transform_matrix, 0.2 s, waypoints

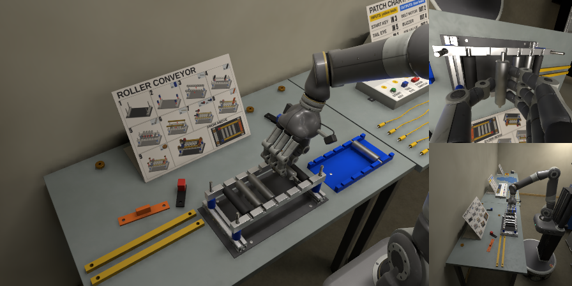R 457 24 950, -1 37 -93, -2 93 37, 20, tips 0 -21 175, 30 22 177, 0 22 177, -30 23 178. Base. Camera -20 523 1635, 64 -38 -67, -52 -85 -1
matrix: -1.000 -0.022 -0.011 0.457 -0.025 0.929 0.368 0.024 0.002 0.368 -0.930 0.950; gripper: 0.020; thumb: 0.000 -0.021 0.175; index: 0.030 0.022 0.177; middle: 0.000 0.022 0.177; ring: -0.030 0.023 0.178
base: 0.000 0.000 0.000

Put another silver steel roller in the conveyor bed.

matrix: -1.000 -0.022 -0.007 0.457 -0.023 0.921 0.388 0.042 -0.002 0.388 -0.922 0.940; gripper: 0.005; thumb: 0.000 -0.006 0.169; index: 0.030 0.015 0.175; middle: 0.000 0.014 0.175; ring: -0.030 0.014 0.175
